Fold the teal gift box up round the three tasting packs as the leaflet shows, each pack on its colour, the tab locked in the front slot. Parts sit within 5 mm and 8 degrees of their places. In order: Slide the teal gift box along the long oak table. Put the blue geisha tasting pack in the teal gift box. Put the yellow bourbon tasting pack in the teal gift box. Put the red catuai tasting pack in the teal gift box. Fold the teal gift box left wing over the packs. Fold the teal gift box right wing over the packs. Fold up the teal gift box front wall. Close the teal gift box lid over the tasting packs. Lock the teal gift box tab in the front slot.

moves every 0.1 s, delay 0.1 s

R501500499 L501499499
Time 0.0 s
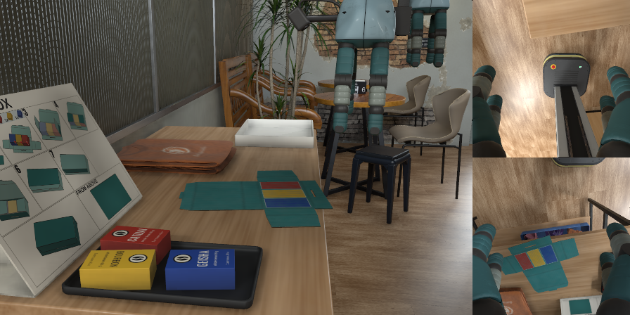C515 R588510463500600500471500404112t519434631i519566631m481566631r481434631e658443492 L539524386500600500529500596112t519566631i519434631m481434631r481566631e560483314

B502497500
B508491498
L501500501 B517481497
B525472495
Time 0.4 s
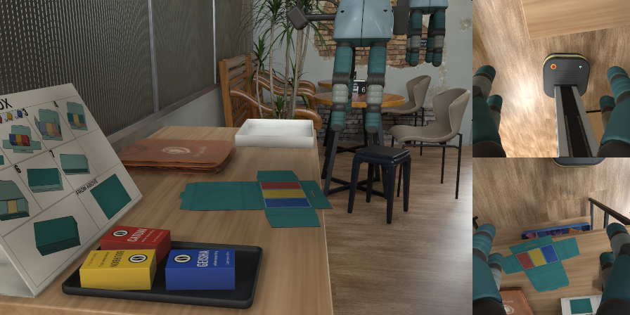C515 R588510465500600500471500404112t519434631i519566631m481566631r481434631e658443494 L538523388500600500529500596112t519566631i519434631m481434631r481566631e559483316

R499502507 B532464494
B538458493
B541454493
B543452492
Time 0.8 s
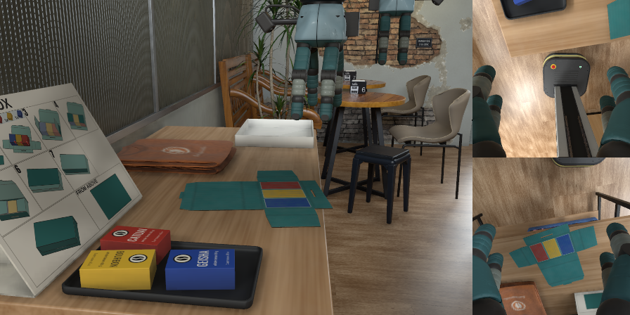C515 R579511487500600500469500405112t519434631i519566631m481566631r481434631e651443511 L529524411500600500531500595112t519566631i519434631m481434631r481566631e550483336

B543452492
B542453492
B538457493
B533463494
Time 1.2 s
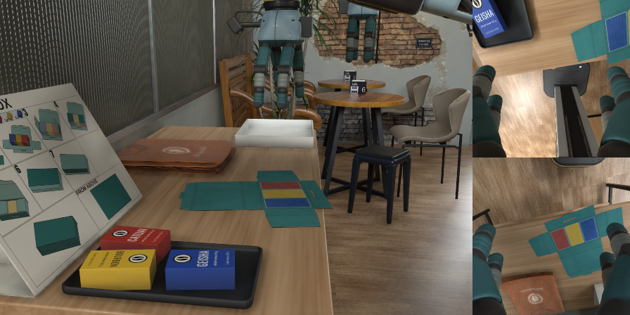C515 R570511514500600500467500406112t519434631i519566631m481566631r481434631e643443536 L518524439500600500533500594112t519566631i519434631m481434631r481566631e537483363

B527470495
B520478496
B511488498
hold
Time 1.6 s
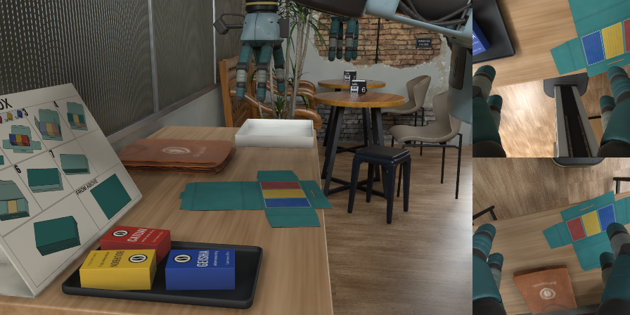C515 R566511530500600499465500406112t519434631i519566631m481566631r481434631e638443553 L512524456500600500535500594112t519566631i519434631m481434631r481566631e530483380

hold
hold
hold
hold
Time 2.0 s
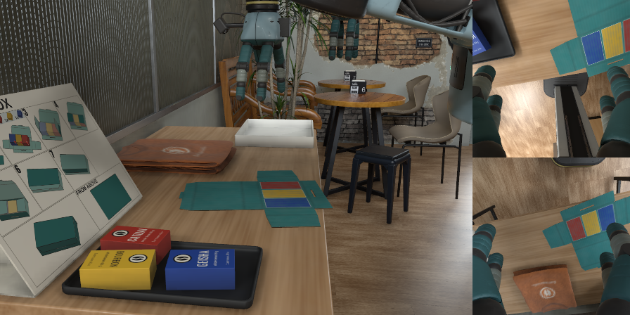C515 R566510529500600500465500406112t519434631i519566631m481566631r481434631e638443554 L512523454500600500535500594112t519566631i519434631m481434631r481566631e529483382

hold
hold
hold
hold
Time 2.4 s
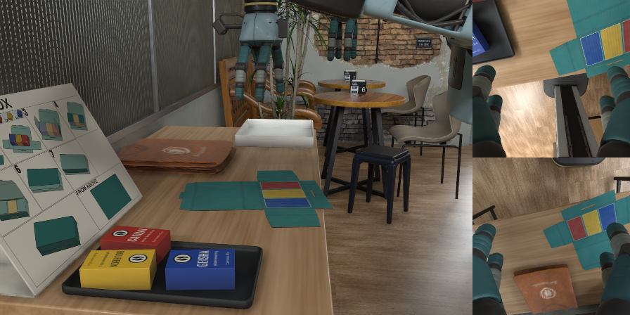C515 R566511530500600500465500406112t519434631i519566631m481566631r481434631e637443554 L512524455500600500535500594112t519566631i519434631m481434631r481566631e529483382

R501499502500500501500
R500498509500501503500
R500496519500501506500
R500495530500502509500
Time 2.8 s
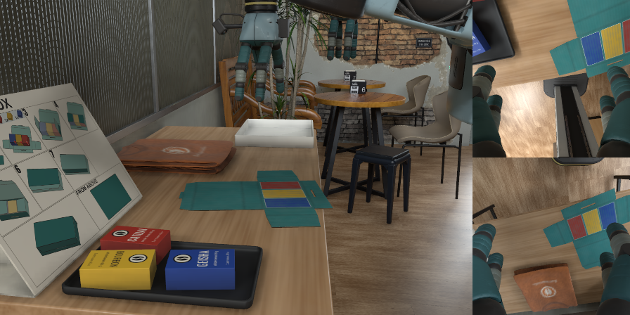C515 R565510531499600500465499406112t519434631i519566631m481566631r481434631e638444554 L512524455500600500535500594112t519566631i519434631m481434631r481566631e529483382

R501494540499502513500
R501496548499501516500
R501500553499500519500
R499507553499498521500
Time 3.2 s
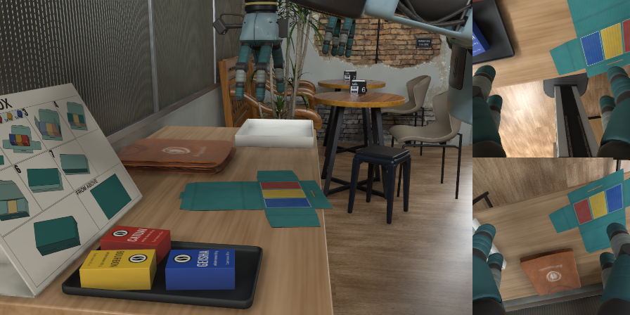C515 R565509543484599498464492407112t519434631i519566631m481566631r481434631e647450560 L512524455500600500535500594112t519566631i519434631m481434631r481566631e529483382

R495515548499494523500
R487523536499489524500e523575530
R475529519500484524500e507582530
R461533498501479523500e486586530
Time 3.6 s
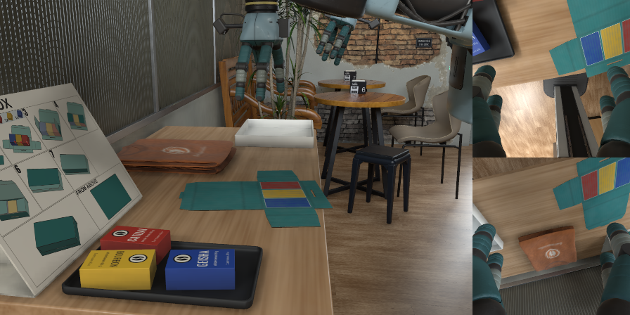C515 R562513559461592493474481405112t519434631i519566631m481566631r481434631e658469569 L512524455500600500535500594112t519566631i519434631m481434631r481566631e529483382

R448534476500476521500e465585527
R439536456497477517500e444579521
R435540440492480508500e426570513
R437546427488485498500e414555504
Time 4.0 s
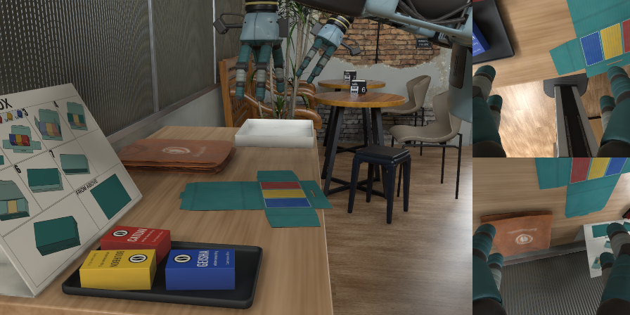C515 R546524552446581479501475403112t519434631i519566631m481566631r481434631e651496578 L512524456500600500535500594112t519566631i519434631m481434631r481566631e529483382

R443552418487488486500e403540494
R452558413490491478500e401525484
R464559413496493473500e402513474
R475557418504494472500e408499467
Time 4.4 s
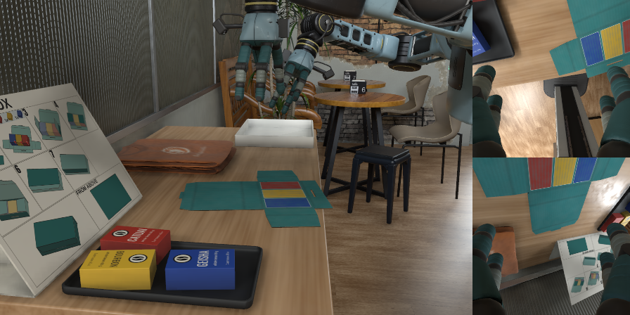C515 R529541527462584461509461408112t519434631i519566631m481566631r481434631e623511578 L512524455500600500535500594112t519566631i519434631m481434631r481566631e529483382

R484552429512495474500e417490462
R490546443518496478500e425482458
R494540458522498483500e437479458
R495532471524499487500e449476460
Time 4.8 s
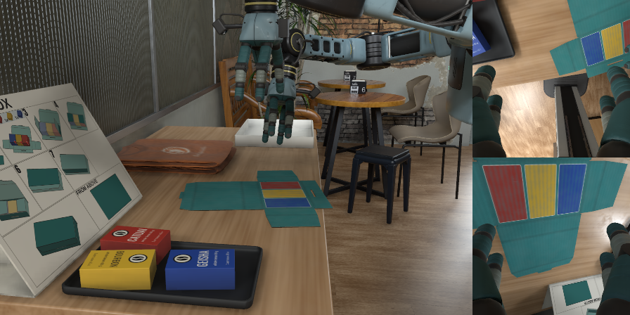C515 R524558505489595470505470405112t519434631i519566631m481566631r481434631e596510566 L512524455500600500535500594112t519566631i519434631m481434631r481566631e529483382

R496524483523500491500e459477463
R496517491520500494500e470481469
R497511496516500497500e479486476
R498506499511500499500e487491484
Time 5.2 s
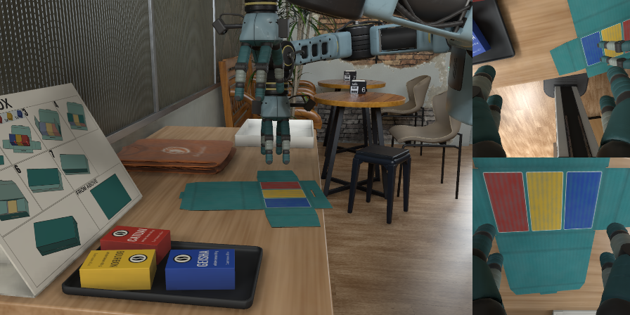C515 R522566500500600493503493400112t519434631i519566631m481566631r481434631e582503555 L512524455500600500535500594112t519566631i519434631m481434631r481566631e529483382

hold
hold
hold
hold
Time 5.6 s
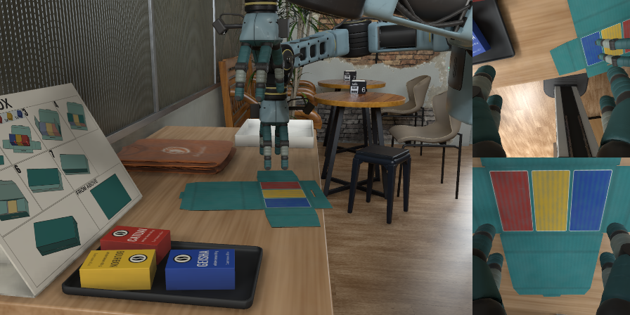C515 R522567500500600500503500400112t519434631i519566631m481566631r481434631e578501551 L512524455500600500535500594112t519566631i519434631m481434631r481566631e529483382

hold
hold
R502499500
hold
hold
R502499500
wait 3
L492516479500496500500
L482532458500492500500
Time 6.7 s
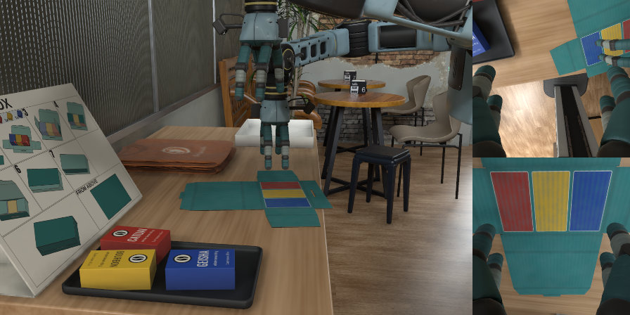C515 R522567500500600500503500400112t519434631i519566631m481566631r481434631e578501551 L512524455500600500535500594112t519566631i519434631m481434631r481566631e529483382

L475545440500488500500
L471550432500487500500
L471551430500486501500
L471551431500486501500
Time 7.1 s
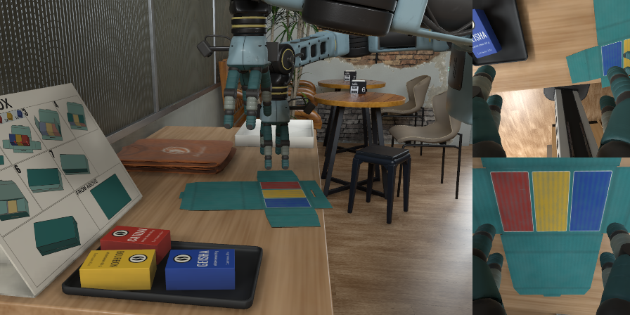C515 R522567500500600500503500400112t519434631i519566631m481566631r481434631e579501551 L505535440501600500525499597112t519566631i519434631m481434631r481566631e533490369

L472551431499486501500
L471551431499486500500
L471552430499486500500e520512475
L472549433499487501500e518508480
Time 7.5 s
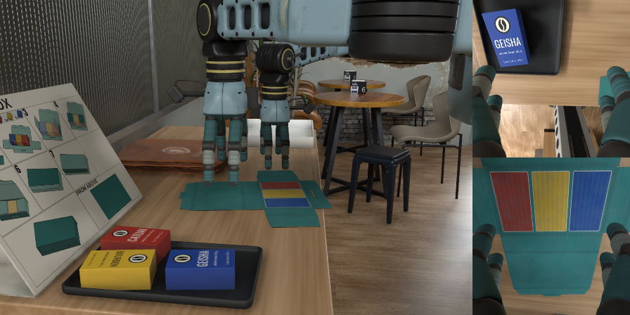C515 R522567500500600500503500400112t519434631i519566631m481566631r481434631e579501551 L496552418501600501510499600112t519566631i519434631m481434631r481566631e541496356

L480535451499490501500
L490520472
L497507489
hold
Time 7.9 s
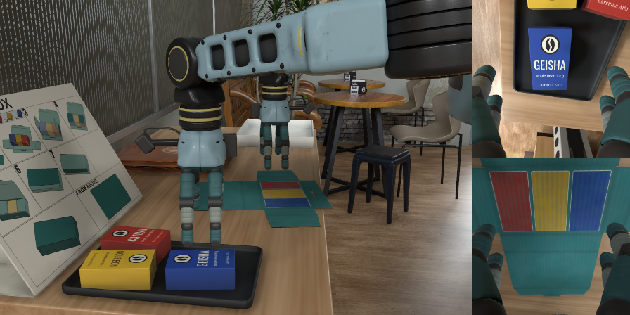C515 R522567500500600500503500400112t519434631i519566631m481566631r481434631e579501551 L489565401501600501498499600112t519566631i519434631m481434631r481566631e546498351

L500499500500500501500
hold
hold
R502518500 L499513503500501500500t500494500i500506500m500506500r500494500
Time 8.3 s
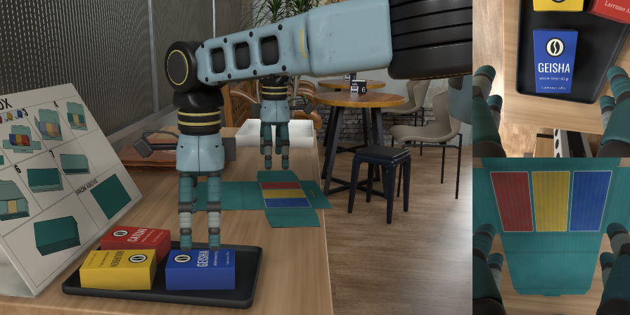C515 R522567500500600500503500400112t519434631i519566631m481566631r481434631e579501551 L488565400500600500497500600112t519566631i519434631m481434631r481566631e546498351

R502535501 L498527505500502500500t500488500i500512500m500512500r500488500
R502547501 L498534505t500488500i500512500m500512500r500488500
R502548501 L499534504t500489500i500511500m500511500r500489500
R502539500 L501531502
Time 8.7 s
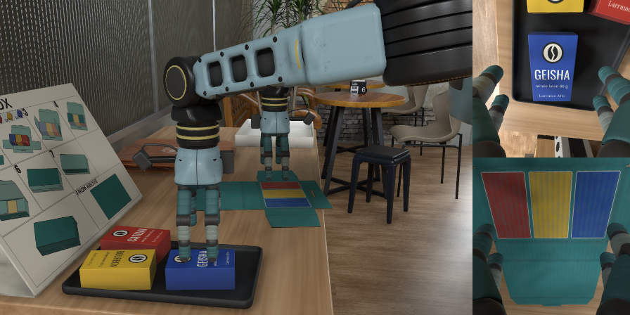C515 R522575500500600500503500400112t519434631i519566631m481566631r481434631e578505550 L488571401501600500499500600095t519555631i519444631m481444631r481556631e545500352

R502530500 L502527501t500491501i500514501m500514501r500486501
R502517500 L502519500t500497500i500503500m500503500r500497500
Li500502500m500502500r500498500
R501503501 Lt500485499i500522498m500522498r500478498
